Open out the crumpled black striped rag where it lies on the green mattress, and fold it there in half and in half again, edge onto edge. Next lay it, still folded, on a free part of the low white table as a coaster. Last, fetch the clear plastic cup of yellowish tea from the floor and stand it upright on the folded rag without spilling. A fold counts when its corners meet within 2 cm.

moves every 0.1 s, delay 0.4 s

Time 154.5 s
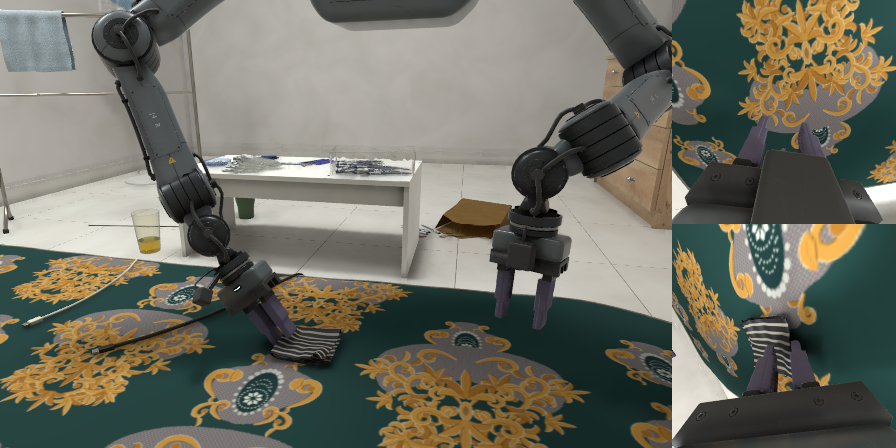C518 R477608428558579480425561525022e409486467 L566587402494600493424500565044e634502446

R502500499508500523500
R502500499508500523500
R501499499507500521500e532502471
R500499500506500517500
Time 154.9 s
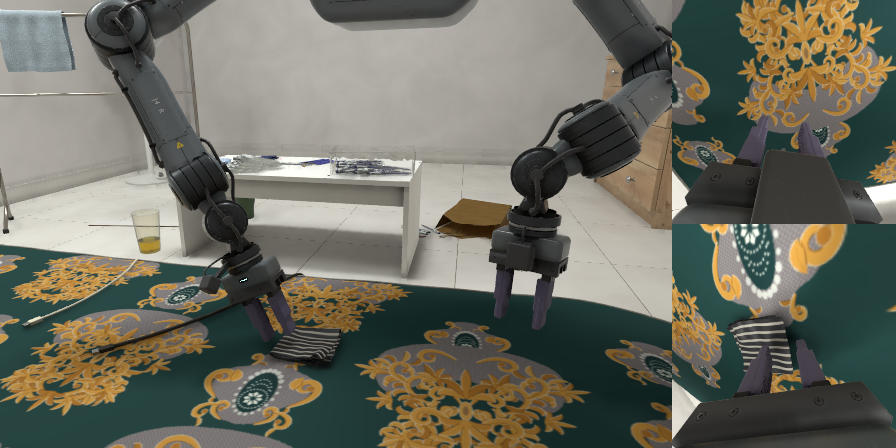C518 R474607429536592488413538530036e409482462 L566587402494600493424500565044e634502446

R499499500503500510500
hold
R498500501
hold
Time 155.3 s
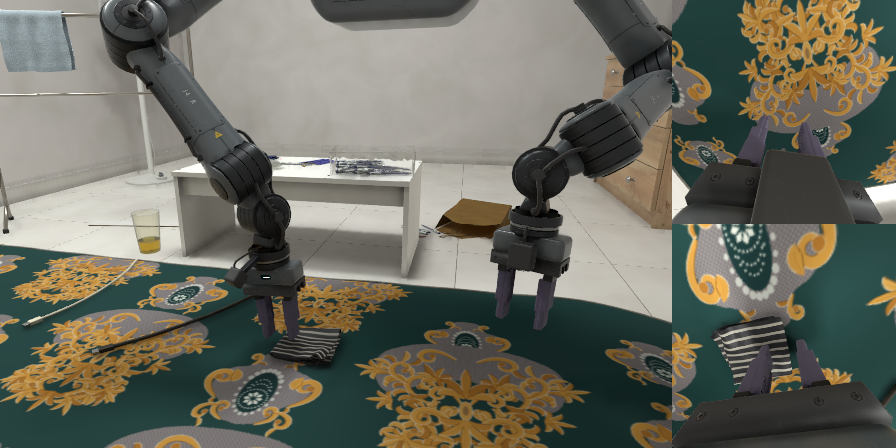C518 R475607429506600498406506532036e420482450 L567587402494600493424500565044e634502446

R501501500
R502507500500499500500
R502513501
R501510501
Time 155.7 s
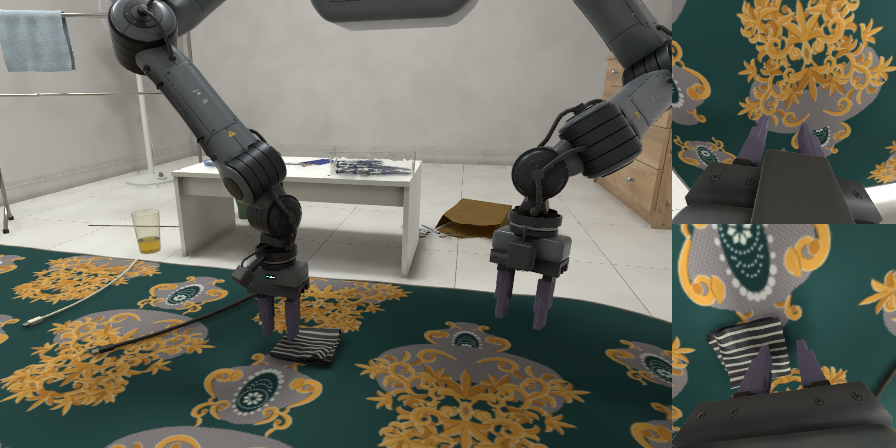C518 R474607429500600500405500532036e424483447 L566587402494600493424500565044e634501446

hold
R498500500500499500500
hold
hold
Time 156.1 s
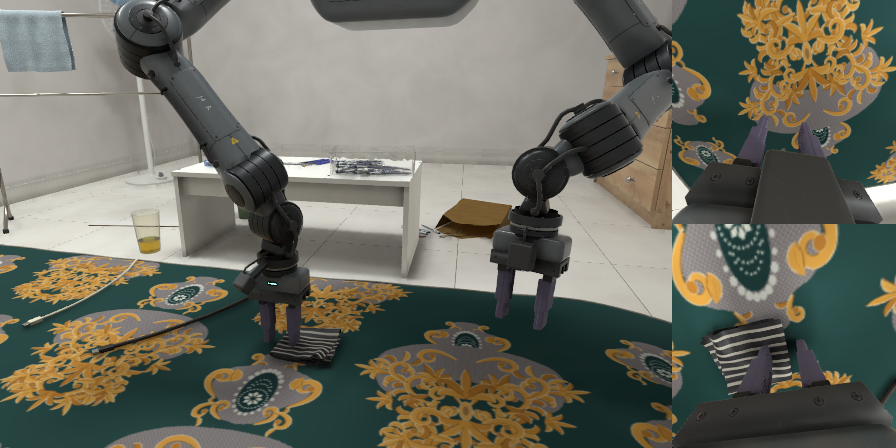C518 R475610429500600500405500531036e426485447 L567587402494600493424500565044e634501446

hold
hold
R500502500
R500503500
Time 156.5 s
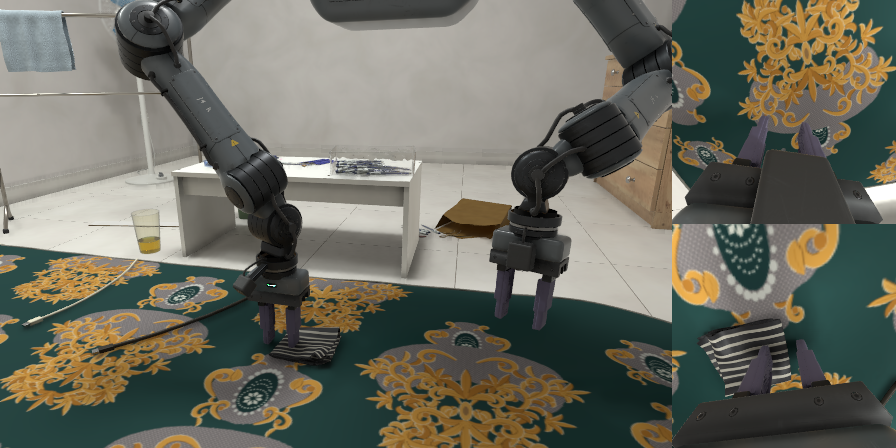C518 R475610429500600500405500531036e426485447 L566587402494600493424500565044e634501446

R500503500
R501503500500501500495
R502503500
R503503499500500500489
R504502499
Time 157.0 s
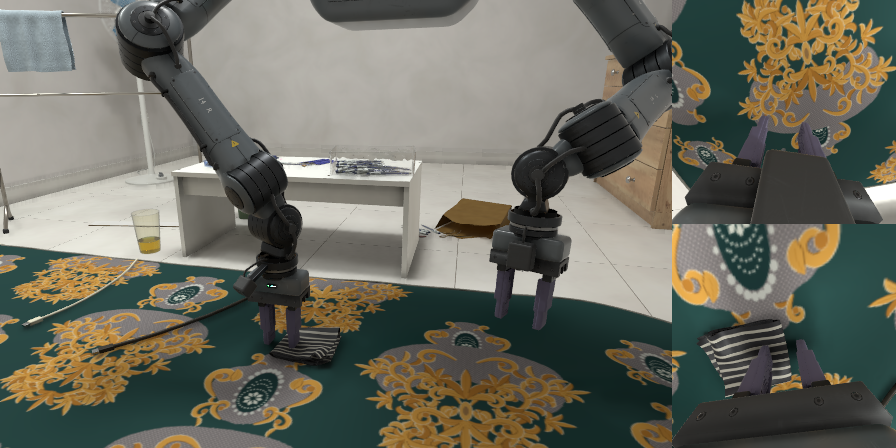C518 R475611429500600500405501531036e427485447 L566587402494600493424500565044e634501446

R502502500501500501494
R503503499
R503502499500500501492
R504502499
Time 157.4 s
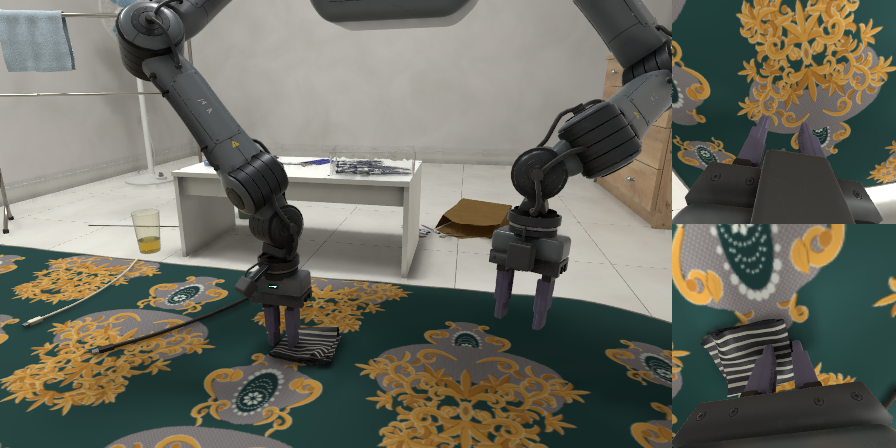C518 R476611429501600500405501531025e427485447 L566587402494600493424500565044e634501446

R503503500500500500494
R504503499
R504503500500500500505
hold
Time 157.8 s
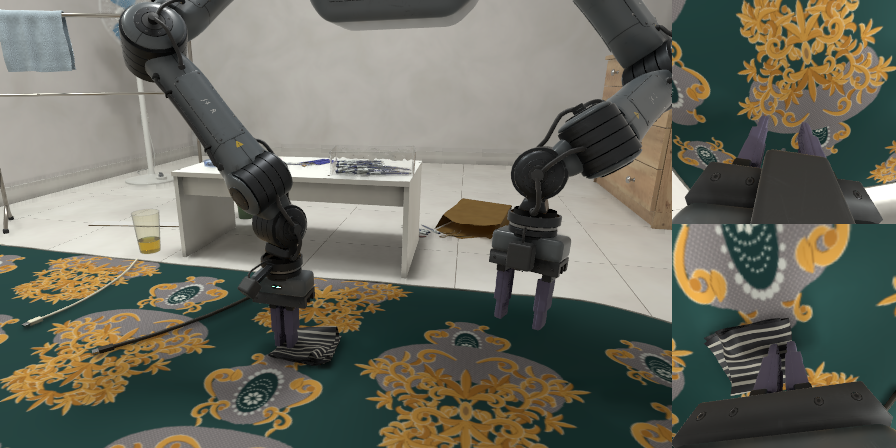C518 R477611428501600500405500531011e428486447 L566587402494600493424500565044e634501446

R503502500
hold
hold
hold
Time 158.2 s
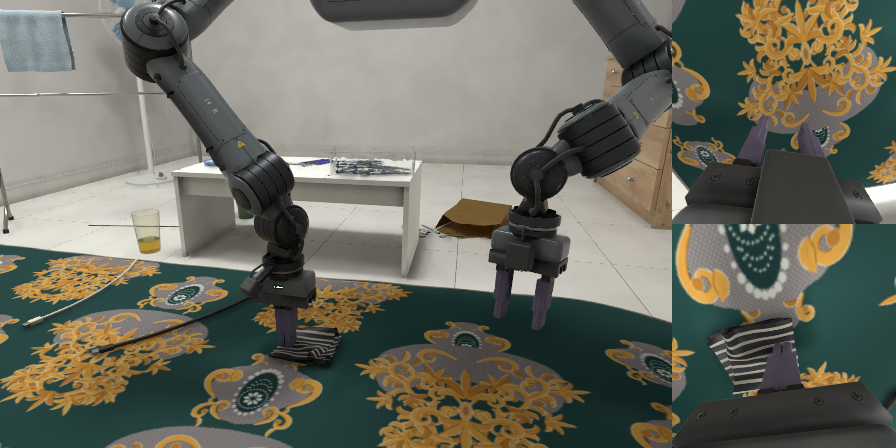C518 R477611428500600500405500531001e429486446 L566587402494600493424500565044e634501446

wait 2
R503502500
R504501500
hold
R506502499
R506502499
R507502498
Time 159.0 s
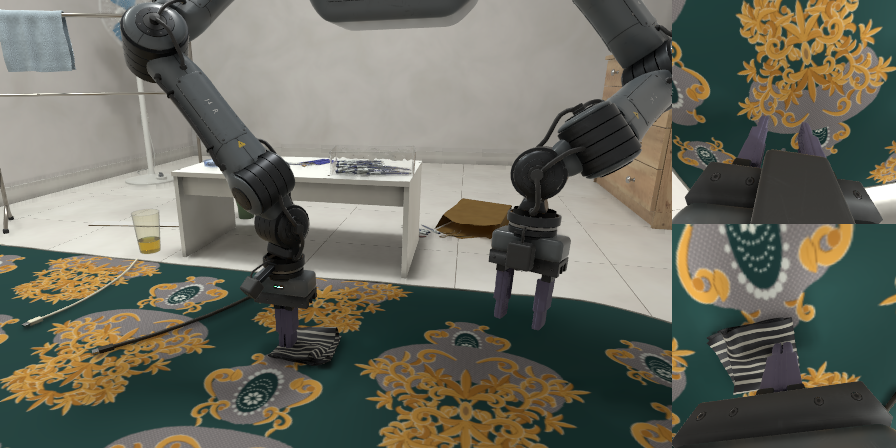C518 R478611428500600500405500531002e429486446 L566587402494600493424500565044e634501446

R509502498
R510502498
R509502498
R507502499
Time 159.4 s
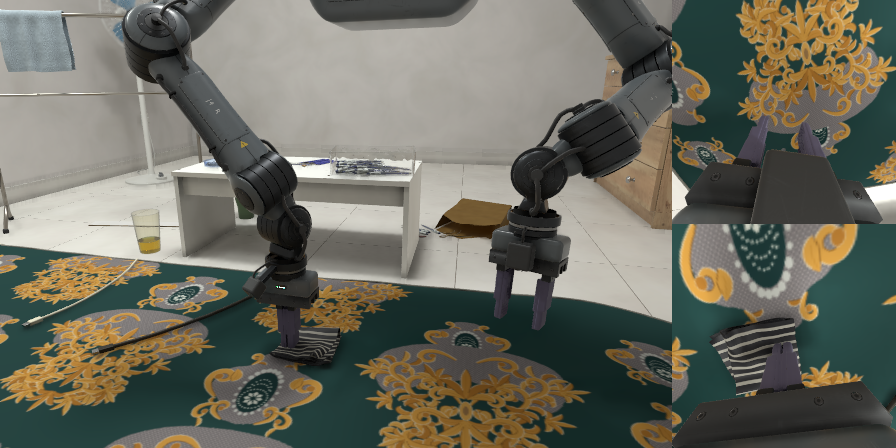C518 R478611428500600500405500531002e430486446 L566587402494600493424500565044e634501446

R506502500
R504502500
hold
hold
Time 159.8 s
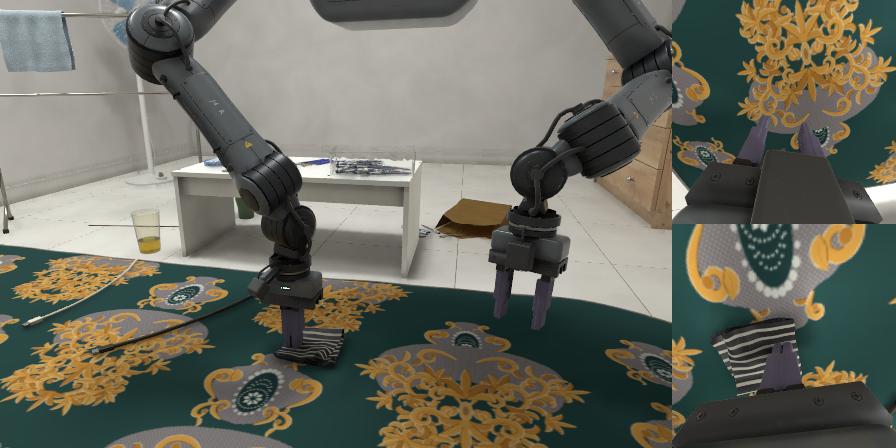C518 R480611427500600500405500531002e431487446 L566587402494600493424500565044e634501446

R504495500 L493500502503508497500
R503488500 L483500504505516495462
R497489499 L474502504504518495500
R493493498 L470506504502518497500
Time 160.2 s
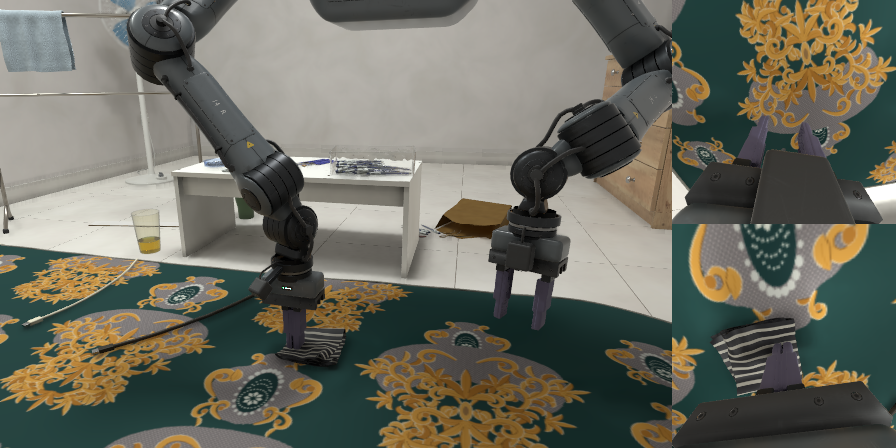C518 R481611427500600500405500531002e432487445 L566587402494600493424500565044e634501446

R493497499 L468508506501518499500
R495499500 L469508507500518500500
R496500500 L470509506500517500500
R495500498 L470509505500518500500
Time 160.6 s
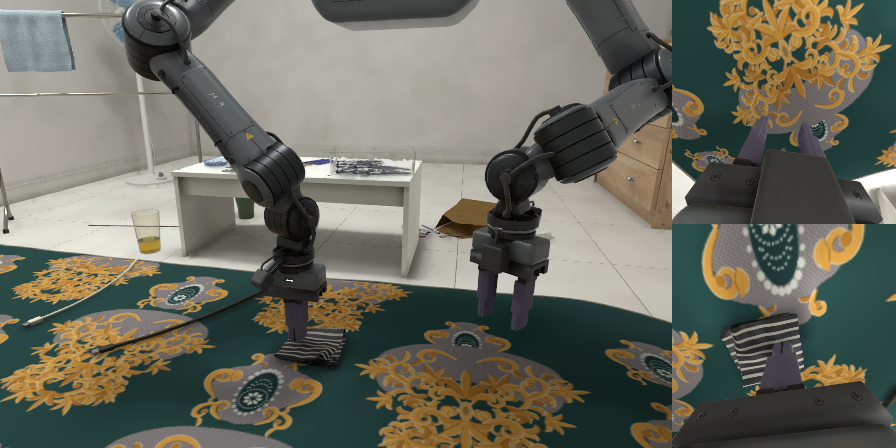C518 R481607427501600500405501531002e430485445 L558587404499600499440500580044e625505440

R492500497 L468508504500518500500
R491500497 L466508504500518500500
R492499498 L466509505500518500500
R493499499 L468509506500518500500
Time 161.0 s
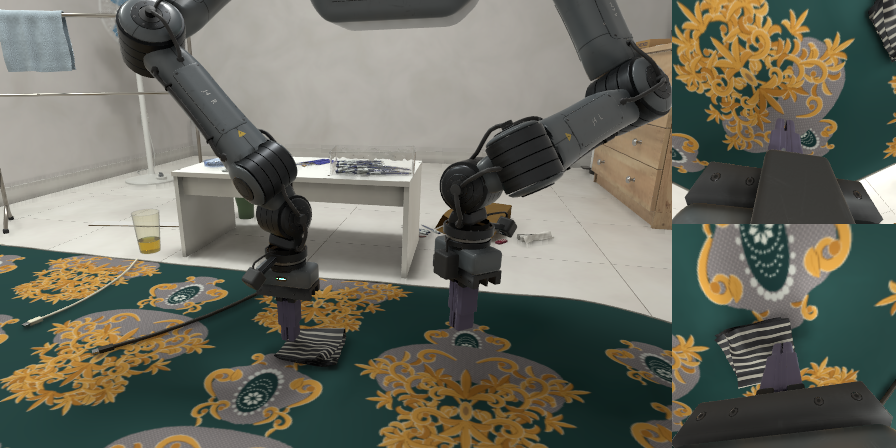C518 R479606426501600500405501531002e428484445 L545591407500600500464500593002e614509436

R494500499 L469509506500518500500
R494500499 L469508505500518500500
R494500498 L468508505500518500500
R493500498 L468509505500517501500
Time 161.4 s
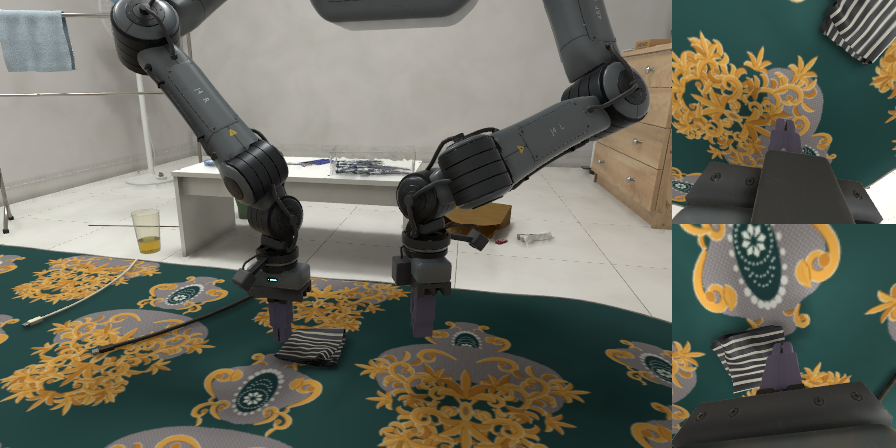C518 R475606425501600500405501531002e426483446 L530595408500600500492500600002e602510432

R493501498 L471510504500513501500
R495501497 L476511503499509500500
R497502496 L481512503499505500500
R498503496 L487512503
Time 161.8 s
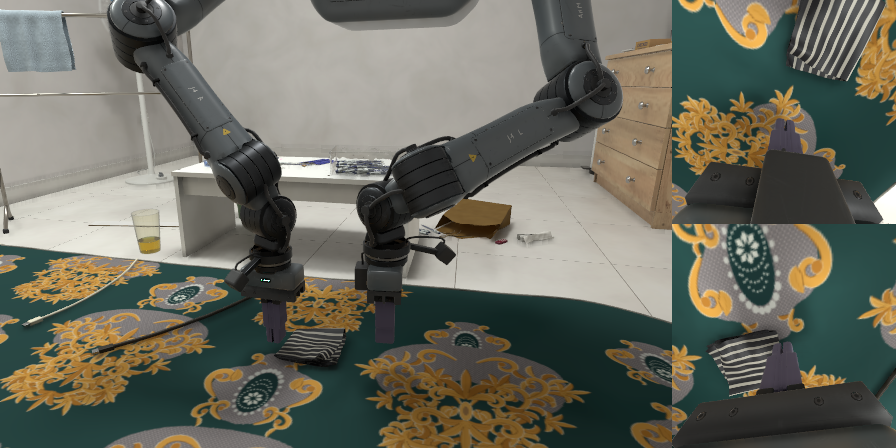C518 R473606424501600500405501531002e424482446 L516599411500600500519500598002e590510428

R500502498 L493507501
hold
hold
hold
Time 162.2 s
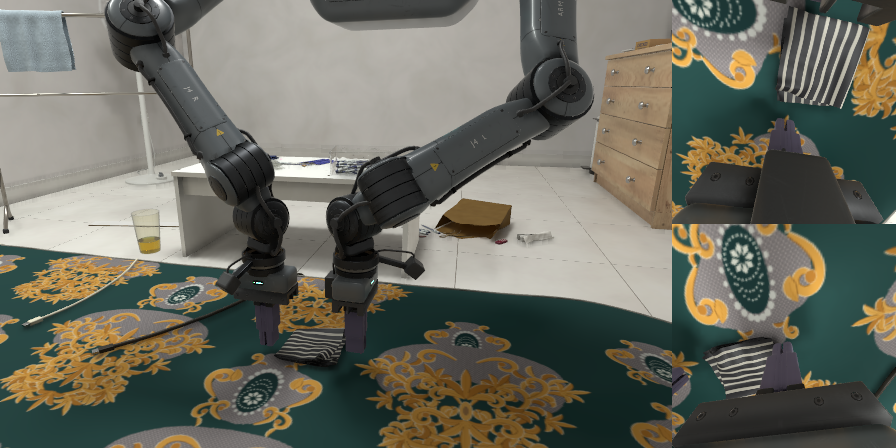C518 R470607423501600500405501531002e424482447 L506604412500600500531500595002e578509426

hold
hold
L499501501
L499501502
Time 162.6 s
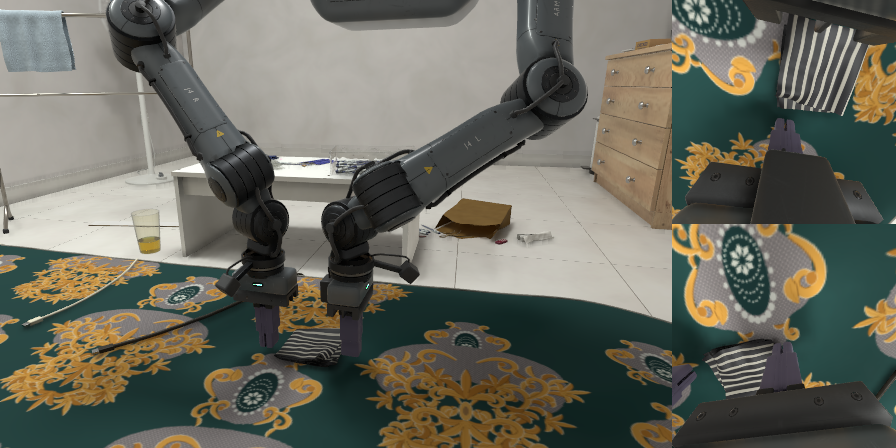C518 R470607423501600500405501531002e424482446 L505606412500600499531501595002e576509426

hold
hold
hold
R499505498500500501500 L498506500501500500500
R498510497 L496512500
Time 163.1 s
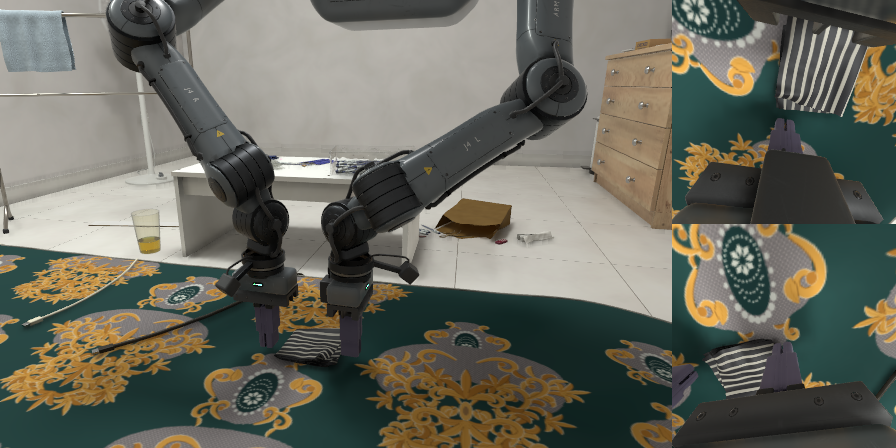C518 R470607423501600500405501531002e424482446 L505606413500600499531501595002e576509427

R499510498 L496512500
R500508499 L495509501
L495505501
L495501502
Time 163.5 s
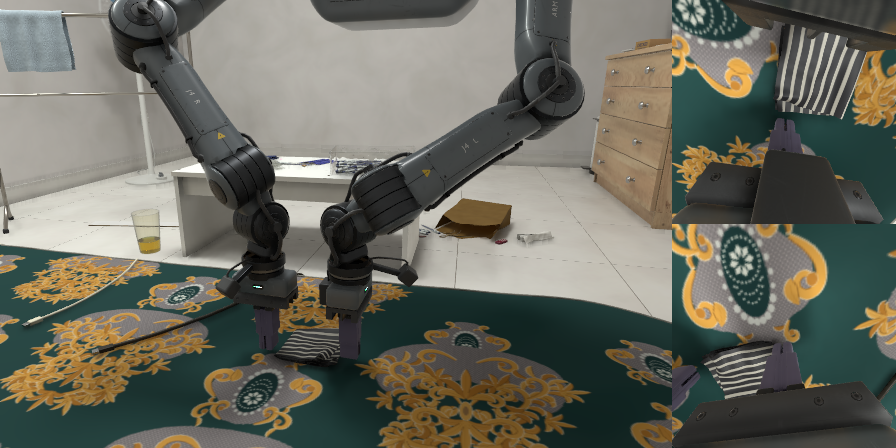C518 R470608422500600500405500531002e425483446 L504608413500600500531500595002e575509427

R500500499 L494500502
R500500499 L494500502
L496500501
hold
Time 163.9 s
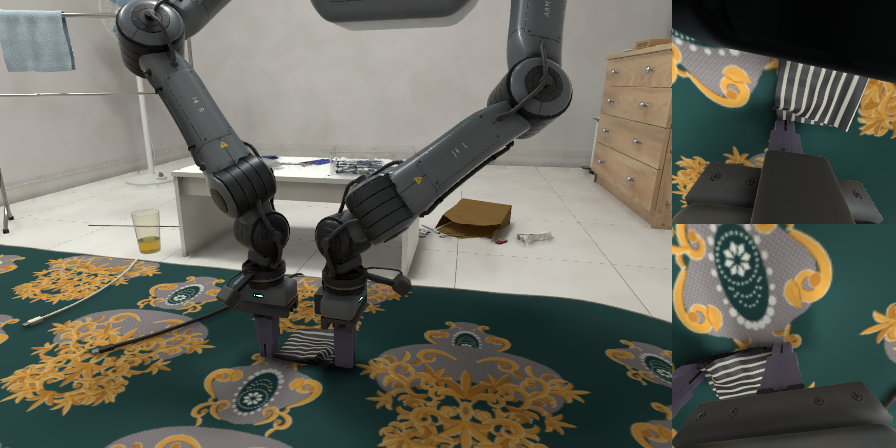C518 R470611422500600500405500531002e427485446 L502611413500600500531500595002e571508427

hold
hold
hold
R498497501 L507499498
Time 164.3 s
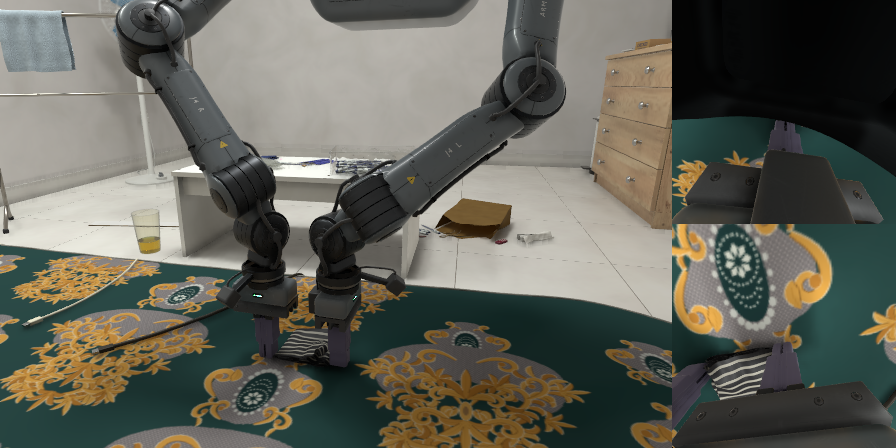C518 R470611422500600500405500531002e427485446 L500611414500600500531500595002e569508428

R498494502500500500530 L515497496
R502490503500500499500 L521490494
R508489506499500497500 L524482493500499500528
R512491508499500496500 L531478493500493500500
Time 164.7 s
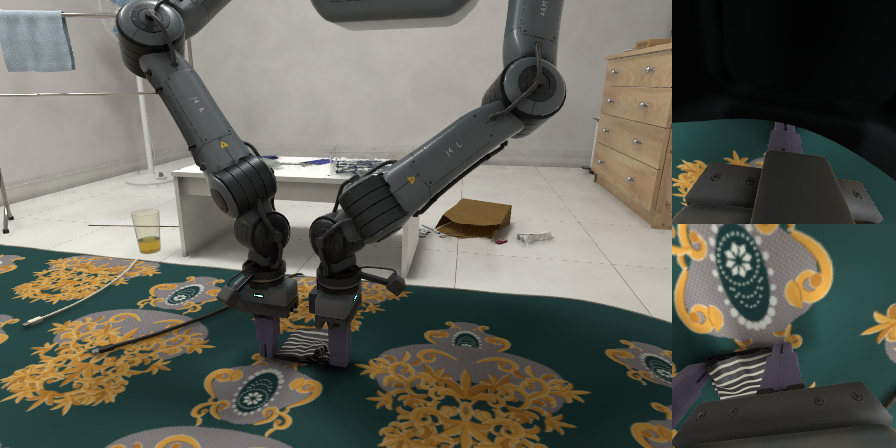C518 R470611422500600500405500531002e427485446 L500611414500600500531500595002e569508428

R513495511 L536478495500486500500
R513500511500500499500 L540480497500481500500
R514503511 L540483498500479499500e537501509
R511503508 L533487498501482499500
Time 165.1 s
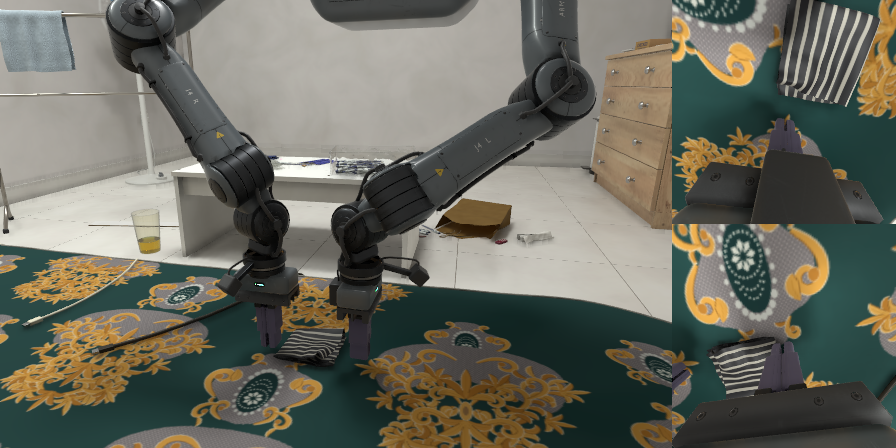C518 R472607424503600499405503531012e424482447 L510605411500600500529500596002e579509426

R506502505 L522491497501488500500
L509495498500494500500
hold
hold
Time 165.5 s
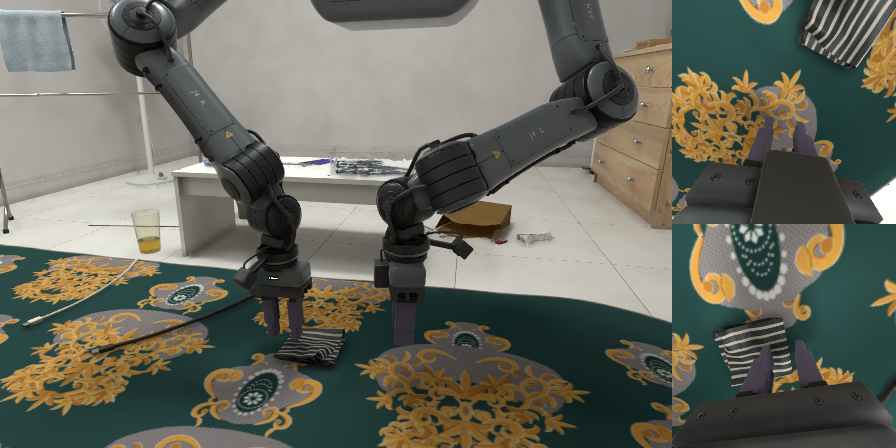C518 R478607429505600499405505531032e424484448 L526597410500600500502500600030e597510429

R500500501
R501501500500500500508
R500504501
R497506501
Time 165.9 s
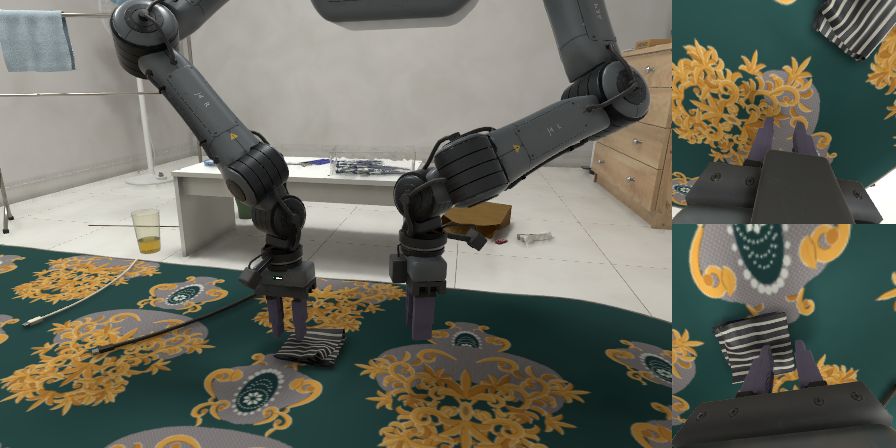C518 R478607429504600499405504531032e424484448 L530595409500600500494500600030e602510431

R496507501500500501500 L500500500
R497507501
hold
hold
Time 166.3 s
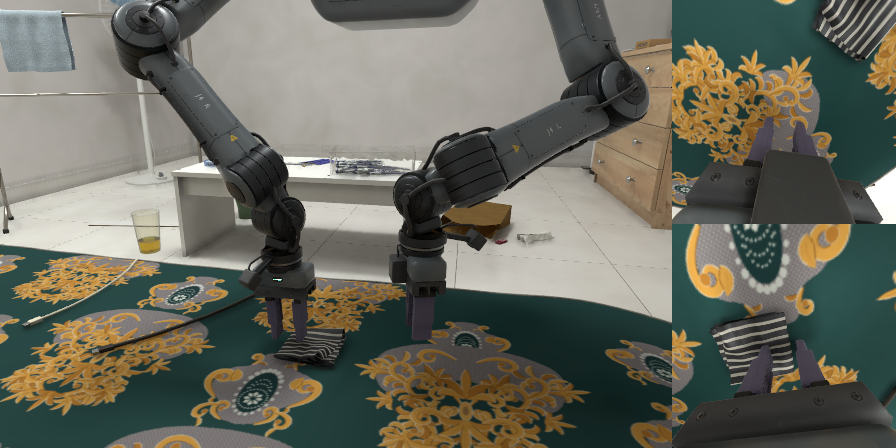C518 R478608430504600499405504531040e425485449 L531595409500600500494500600030e602510431

R501500500
hold
hold
R500501500
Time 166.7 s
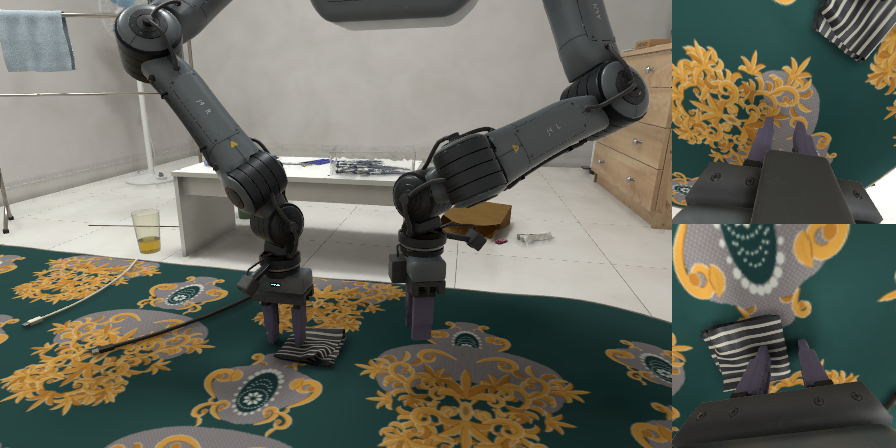C518 R477610430503600499405504531040e426486449 L530595409500600500494500600030e602510431

R500502500
R500502500
R500502500
R501502500
R502502499
R503502499
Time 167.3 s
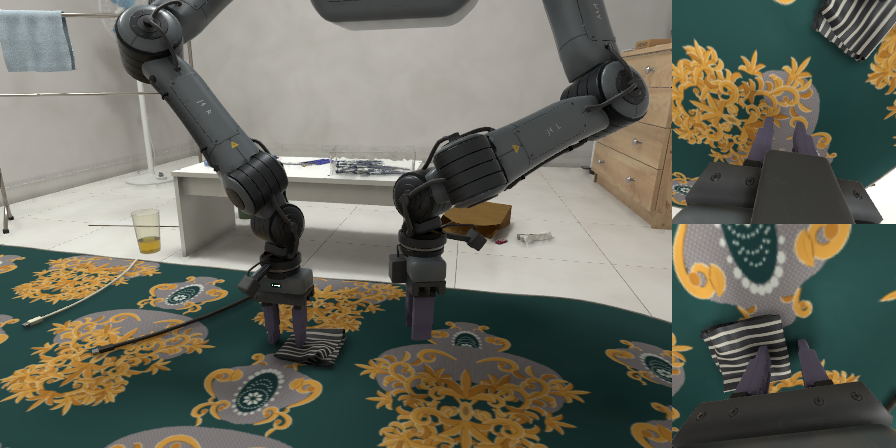C518 R477611430503600499405504531040e426486449 L530595409500600500494500600030e602510431

R504502499
R505502499
R505502498
R505502499
R504502499
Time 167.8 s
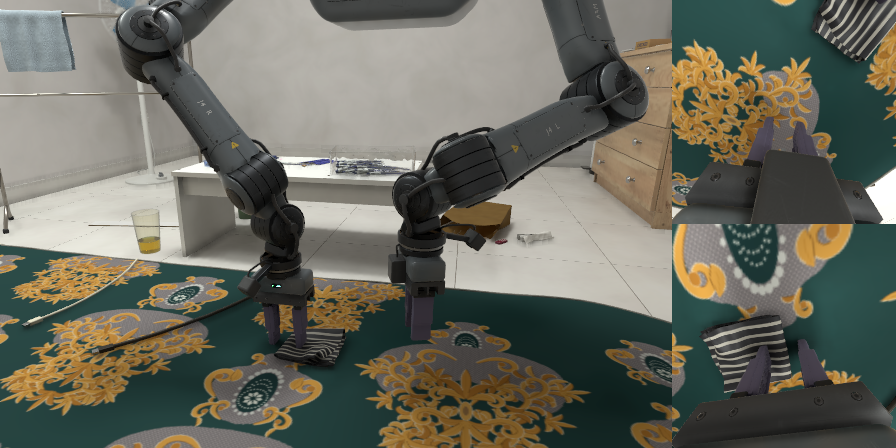C518 R477611430504600499405504531040e426486449 L530595409500600500494500600030e602510431

hold
hold
R503502500500500500493
R504501499
